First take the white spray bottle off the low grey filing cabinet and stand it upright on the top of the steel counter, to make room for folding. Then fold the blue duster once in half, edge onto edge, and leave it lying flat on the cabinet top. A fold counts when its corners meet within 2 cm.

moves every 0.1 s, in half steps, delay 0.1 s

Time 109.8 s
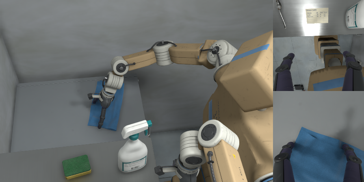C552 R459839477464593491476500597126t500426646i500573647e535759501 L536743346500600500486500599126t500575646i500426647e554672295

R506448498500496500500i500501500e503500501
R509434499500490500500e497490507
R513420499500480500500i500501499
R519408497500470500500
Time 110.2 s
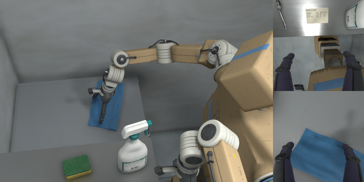C552 R460827477464593489471500596126t500425646i500573647e536759503 L536743346500600500486500599126t500575646i500426647e554672295

R524402497500464500500e488444529
R524404497499464498500e487432532
R527402497499462498500e486424530
R527404497501462497500e488420526
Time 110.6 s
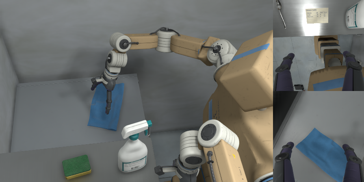C552 R465807476467592480447500585126t500425646i500574646e536749509 L536743346500600500486500599126t500575646i500426647e554672295

R522422498501470497500e491426520
R517440497499478498500e494442513
R511466498499488498500e495470503
hold
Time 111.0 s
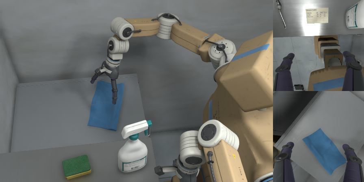C552 R469793476472593474431500573126t500425646i500574646e535734515 L536743346500600500486500599126t500575646i500426647e554672295

hold
hold
hold
hold
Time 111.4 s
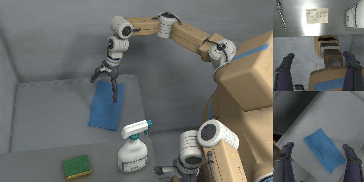C552 R469792476473593474431500572126t500425646i500574646e535733515 L536743346500600500486500599126t500575646i500426647e554672295

hold
hold
hold
hold
